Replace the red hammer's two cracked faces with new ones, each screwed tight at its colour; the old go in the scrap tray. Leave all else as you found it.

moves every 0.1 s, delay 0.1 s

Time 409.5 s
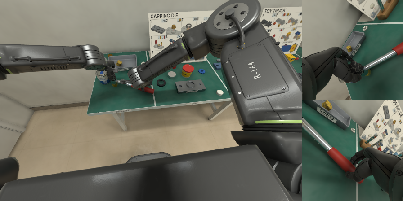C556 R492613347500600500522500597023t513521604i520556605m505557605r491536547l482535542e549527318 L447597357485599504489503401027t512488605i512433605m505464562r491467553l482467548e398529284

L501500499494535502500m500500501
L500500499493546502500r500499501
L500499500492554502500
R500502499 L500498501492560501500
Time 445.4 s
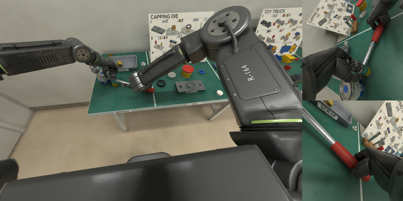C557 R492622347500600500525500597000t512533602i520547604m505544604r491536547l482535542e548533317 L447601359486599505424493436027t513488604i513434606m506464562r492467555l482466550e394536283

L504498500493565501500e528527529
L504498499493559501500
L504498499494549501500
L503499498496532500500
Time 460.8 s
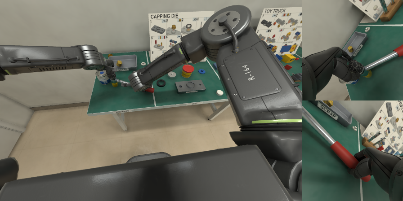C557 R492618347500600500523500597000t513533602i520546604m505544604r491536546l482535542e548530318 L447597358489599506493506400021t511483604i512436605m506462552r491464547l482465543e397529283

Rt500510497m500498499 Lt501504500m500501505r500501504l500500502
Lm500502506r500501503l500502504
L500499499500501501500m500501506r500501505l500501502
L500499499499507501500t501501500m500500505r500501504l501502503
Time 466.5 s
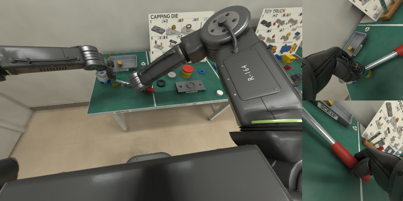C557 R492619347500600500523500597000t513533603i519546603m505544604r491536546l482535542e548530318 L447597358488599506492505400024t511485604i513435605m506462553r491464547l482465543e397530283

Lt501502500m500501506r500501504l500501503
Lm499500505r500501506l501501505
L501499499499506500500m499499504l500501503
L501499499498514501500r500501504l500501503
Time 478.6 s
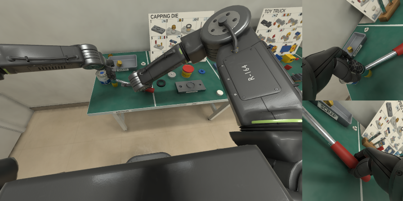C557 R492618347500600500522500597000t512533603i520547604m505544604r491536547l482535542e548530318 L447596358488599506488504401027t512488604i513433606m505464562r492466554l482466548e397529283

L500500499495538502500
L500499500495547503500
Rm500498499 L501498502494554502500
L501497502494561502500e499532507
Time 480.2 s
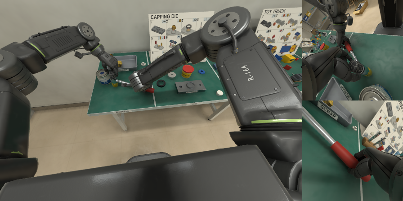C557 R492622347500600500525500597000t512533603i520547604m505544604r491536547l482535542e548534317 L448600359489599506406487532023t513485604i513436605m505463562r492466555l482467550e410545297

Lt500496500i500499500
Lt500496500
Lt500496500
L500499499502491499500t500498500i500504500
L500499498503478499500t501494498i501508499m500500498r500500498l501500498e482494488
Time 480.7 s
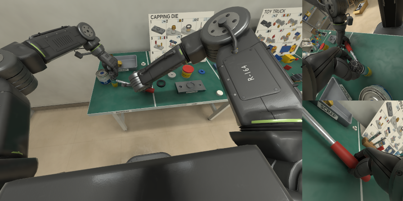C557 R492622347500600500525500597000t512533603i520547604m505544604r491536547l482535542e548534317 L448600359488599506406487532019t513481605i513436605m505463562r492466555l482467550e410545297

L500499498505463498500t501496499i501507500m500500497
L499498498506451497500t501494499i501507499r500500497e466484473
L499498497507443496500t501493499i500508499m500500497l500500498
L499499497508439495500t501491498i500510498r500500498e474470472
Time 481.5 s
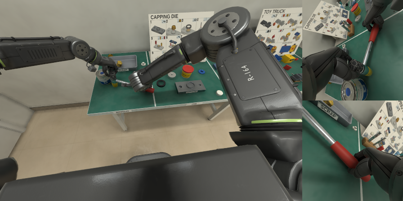C557 R492622347500600500525500597000t513533603i520547604m505544604r491536547l482535542e548534317 L447600359486599505426493433016t513479604i512437605m505463556r492466551l483466545e396532284

L503499497508446495500m500500498r500500498e499505501
L503498499508450496500m500499498r500499498l500500498
L502497500507460497500
L502497500505474498500
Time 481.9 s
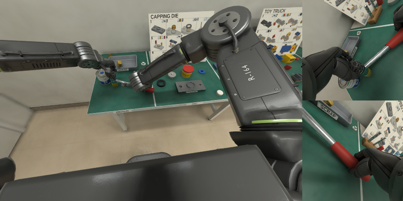C557 R492618347500600500523500597000t513533603i520547604m505545604r491536547l482535542e548530318 L447597358488599505476501403017t512480604i513438605m505463553r492466548l482466543e397526281

L502497499
Lt502487497r500499499l500499500
hold
hold
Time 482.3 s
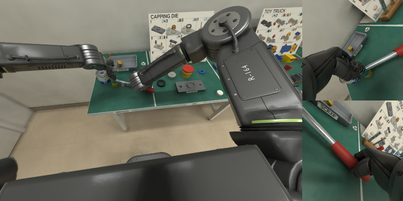C557 R492618347500600500523500597000t513533603i520547604m505544604r491536547l482535542e548531318 L447596358488599506493505400017t513480604i513438605m505462553r492465548l482466543e398527283

Ri498493497m500498499
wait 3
L501498499
L501497499
L501495499
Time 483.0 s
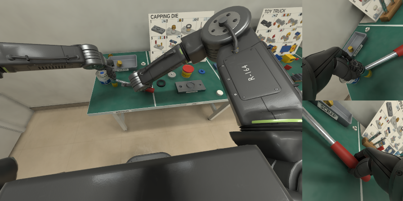C557 R492618347500600500523500597000t513533603i520546604m505545604r491536547l482535542e548531318 L447596358488599506493505400017t513480604i513438605m505462553r492464547l482465543e398527283

L501494499
L501494499
L501493498
L501493498
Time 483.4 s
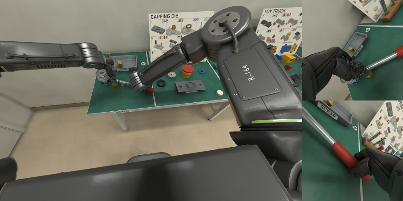C557 R492618347500600500523500597000t513533603i520546604m505545604r491536547l482535542e548531318 L447595358488599506493505400017t513480604i513438605m505462553r492464547l482465543e398527283

L501493498
L501494499
L501495499
Lt500488497
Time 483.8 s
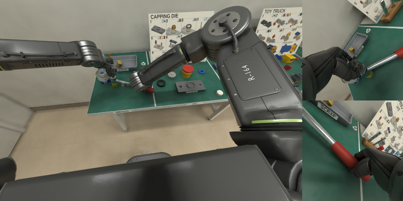C557 R492618347500600500523500597000t513533603i520546604m505545604r491536547l482535542e548531318 L447593358488599506493505400017t513480604i513438605m505462553r492464547l482465543e398526282

hold
hold
hold
L503495506501501500500
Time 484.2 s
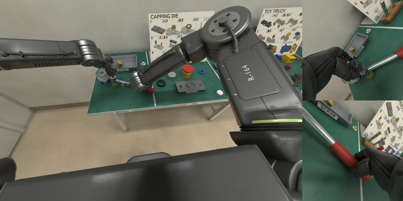C557 R492618347500600500523500597000t513533603i520546604m505545604r491536547l482535542e548531318 L447592358488599506493505400017t513480604i513438605m505462553r492464547l482465543e398526282

L505491514502502500500
L507490522503503499500
L508492528503504499500
L510496533504506499500e517504516
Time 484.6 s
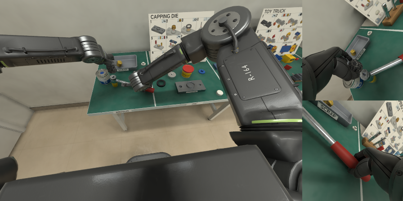C557 R492618347500600500523500597000t513533603i520546604m505545604r491536547l482535542e548531318 L449590363489599508491507401017t513480604i513438605m505462553r492464547l482465543e399526283

L511499538505507499500
L512503543506508498500
L512506547507509498500
L512509549508509498500
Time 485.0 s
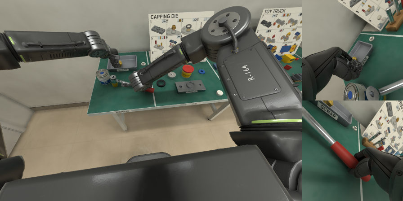C557 R492619347500600500523500597000t513533603i520546604m505545604r491536547l482535542e548531318 L452591375491599512483511402017t513480604i513438605m505462553r492464547l482465543e405528289

L512512550508509498500e531524524
L511516550507508498500
L511520549506506498500
L510525544505505499500
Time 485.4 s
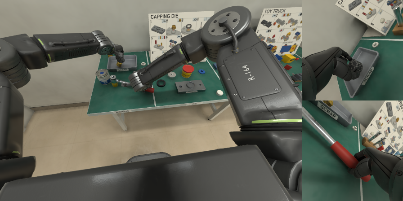C557 R492618347500600500523500597000t513533603i520546604m505545604r491536547l482535542e548530318 L455595391495598519474517405017t513480604i513438605m505462553r492464547l482465543e414535296

L508528538
L505529529504503500500
L503529520
L501530513
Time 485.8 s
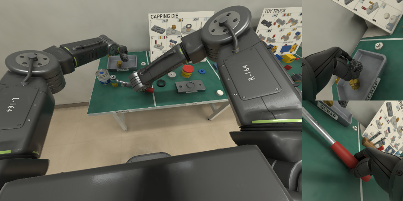C557 R492618347500600500522500597000t513533603i520546604m505545604r491536547l482535542e548530318 L458603403496597522470520407017t513480604i513438605m505462553r492464547l482465543e426547302

L500528507
L500521503
hold
hold
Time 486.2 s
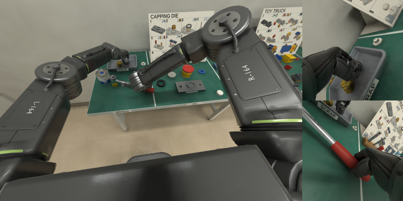C557 R492618347500600500522500597000t513533603i520546604m505545604r491536547l482535542e548530318 L458612406497597524470522407017t513480604i513438605m505462553r492464547l482465543e433556304

hold
hold
Rt500512495i498494498
hold
Lt502488497i501513497
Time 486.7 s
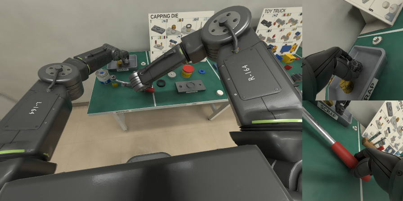C557 R492618347500600500522500597000t513533603i519547604m505545604r491536547l482535542e548530318 L458612407496597524470522407017t513480604i513438605m505462553r492464547l482465543e434557304

L501498497
L501497496
hold
hold
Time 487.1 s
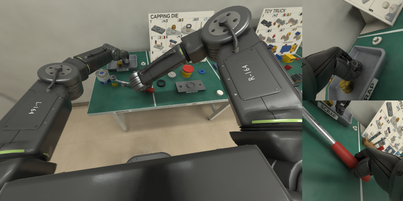C557 R492618347500600500522500597000t512534602i519547604m505545604r491536547l482535542e548530318 L458612407496597524470522407017t514480604i513439605m505462553r492464547l482465543e434557304

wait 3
Rt500510496 L500500497
L500501497
L500503497
L500503497
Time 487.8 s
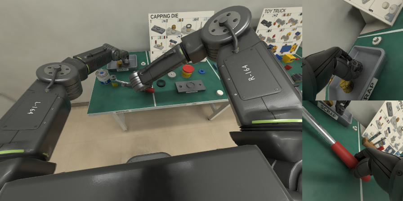C557 R492618347500600500522500597000t512533602i519547604m505544604r491536547l482535542e548530318 L458612406496597524470522407017t514480604i513439605m505462553r492464547l482465543e433557304

L501503497t500488497
L501503497
hold
hold
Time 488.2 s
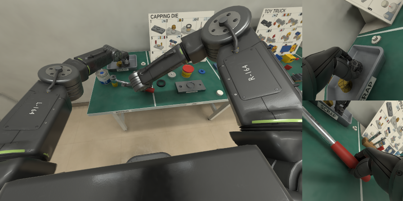C557 R492618347500600500522500597000t512533602i519547604m505544604r491536547l482535542e548530318 L458614406496597524470522407017t513480604i513439605m505462553r492464547l482465543e434558304

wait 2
Rt500505498i500496499m500499499 Lt500494499i501507499
Rt500499500i500499500m500499500 Lt501500500i500501500
Ri500501500m500501500 Lt500499500i500501500
Rt500499500i500502500m500502500 Lt500499500i500501500
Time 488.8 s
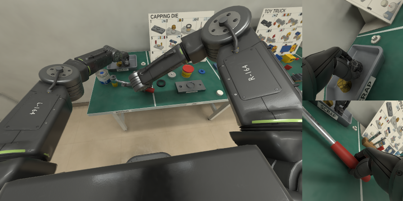C557 R492618347500600500522500597002t512531603i519548604m505545604r491536546l482535542e548530318 L458614406496597524470522407019t514481604i513438605m505462553r492464547l482465543e434558304

Li500501500
hold
Rt500497500i499503500m500504500 Lt500501500i500499500
R500498499t500496500i499504500m500504500 Li500498500
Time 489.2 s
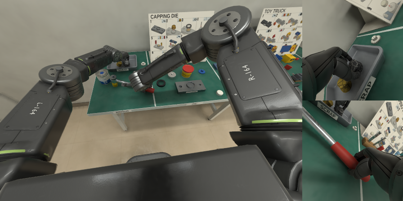C557 R492618347500600500523500597006t512530603i519550604m505547605r491536547l482535542e548530318 L458614406496597524470522407019t513482604i513437605m505462553r492464547l482465543e434558304

Rt500496500m500504500
Ri500501500m500501499
Rt500494500i501504500m499507498r500499503l500500502 Lt500505500i500498500m500501503r500501502l500501502
Rt500493501i501504501m500508499l500499502 Li500499500m500501506r500501503l501502502
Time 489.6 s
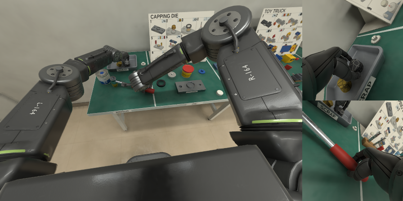C557 R492618347499600500523500597015t512525603i519554604m505553605r491536547l482535542e548530318 L458614406496597524470522407021t513483604i513435605m505462553r492464547l482465543e434558304

Ri501505500m500509499r500499506l500498505 Li500499500m500501506l500501504
Rt500498501i501503501m501502501r500499504l500499503 Lt499502500m500500505r500501505l500501503
Rt501496501i500505500m500502501r500500503 Lt499504500i500497500m500500504
Rm500501501r500500502l500500501 Lr500500504l500500501
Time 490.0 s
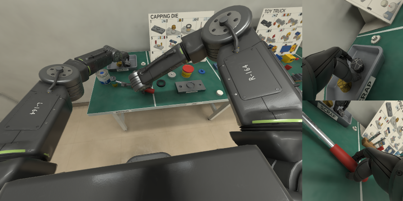C557 R492618347499600500523500597028t512519604i520559605m505561604r492534552l482533547e548530318 L458614406496597524470522407026t513487604i513434605m505464560r492466552l482467547e434558304

Ri500503500l500500501 Lr500500502l500500501
Rt500499500r500499502l501499503 Lt500501500m500500501l500500501
Rt500496500i500504500m500504500r500499502 Ll500500501
Ri500504500l500500501 Ll500500502
R500498499l500500501
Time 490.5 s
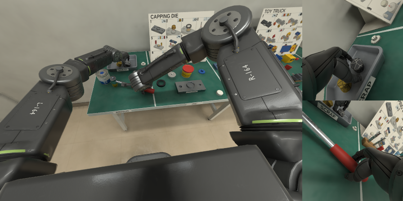C557 R492618347499600500523500597035t513516605i520563605m505563605r492534555l482532549e548530318 L458614406496597524470522407030t512490604i513432605m505464562r492466555l482467548e434558304

hold
Rt500496500i500504500m500504500
hold
hold
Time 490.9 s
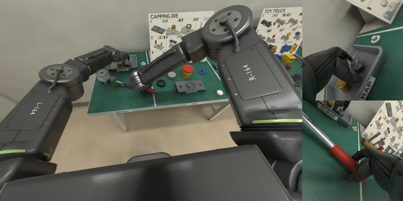C557 R492618347500600500522500597042t513512605i520567605m505567605r492534556l482532550e548530318 L458614406496597524470522407030t512491604i513432605m505464562r492466555l482467550e434558304

hold
Rt500497500i500503500m500503500
Rt500497500
hold
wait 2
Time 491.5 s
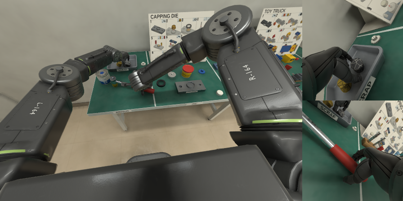C557 R492618347499600500523500597053t513507605i520572605m505573605r492534556l482532550e548530318 L458614406496597524470522407030t512491604i513432605m505464562r492466555l482467550e434558304

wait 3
R501486499 L501487495
R501474499 L501475493
R500465499 L501466490500500499500
R500463499500499500500 L501464488499499498500
R502466500500495498500 L500466486496497496500
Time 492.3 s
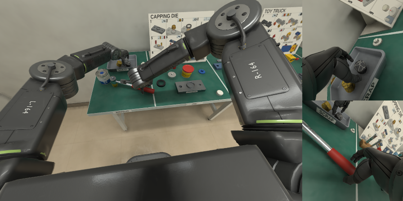C557 R492612347499600500523500597053t513507605i520572605m505573605r492534556l482532550e550527317 L458609405496597524470522407030t512491604i513432605m505464562r492466555l482467550e430553303

R506468502501491497500 L500467484494495493500
R513470504502487496500 L498468481491493491500
R519470507503484495500e527480488 L497468479490491489500
R528470510503482494500 L496467476489490488500e481480491
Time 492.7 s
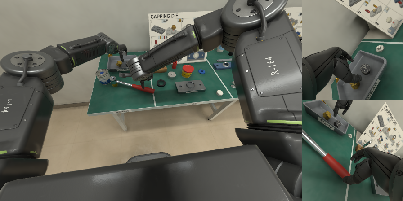C557 R493602348502600501515499599053t513507605i520572605m505573605r492534556l482532550e555520315 L458599401501598519476519405030t512491604i513432605m505464562r492466555l482467550e424546302

R535472512503481494500 L495468472488489487500
R541475514503479494500 L494468469486489486500
R544481515503478493500e556503487 L494471466485488485500
R545487516504477493500e558513487 L494474464485487484500
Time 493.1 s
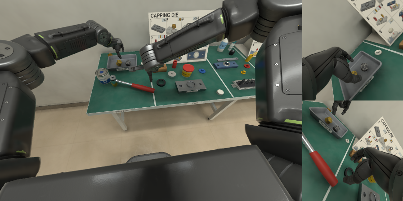C557 R503591352507600505494495600053t513507605i520572605m505573605r492534556l482532550e567513311 L457587393513599508489510401030t512491604i513432605m505464562r492466555l482467550e416538298

R544492516504476493500e558521487 L495476463485487484500
R545495516504476492500e556523484 L495478461484487483500
R546496516504476492500e554526482 L496480459484487483500
R548497516504476492500 L496481458483487483500
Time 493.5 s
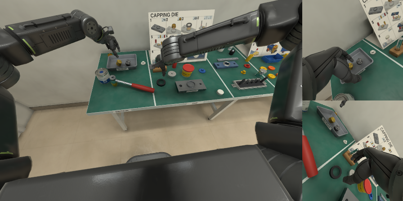C557 R517588358513598512468493595053t513507605i520572605m505573605r492534556l482532550e586517307 L455579382530595496503495400030t512491604i513432605m505464562r492466555l482467550e408532292

R548497516504475492500e548526477 L496482457484487483500
R548497516505476493500 L496483458484487483500
R548497516505476493500e537523475 L497485458484487484500e477494477
R547498515504478493500e532521476 L498487459485488485500
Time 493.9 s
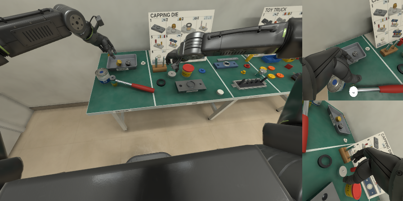C557 R532587363517597520444493582053t513507605i520572605m505573605r492534556l482532550e601525300 L455574369548587487515477404030t512491604i513432605m505464562r492466555l482467550e399530285

R545498515504479493500 L498489460486489485500
R543498515504480493500 L499491462487489486500
R541498514504481494500 L499492463487490487500
R538498513503482494500 L499494465488491488500
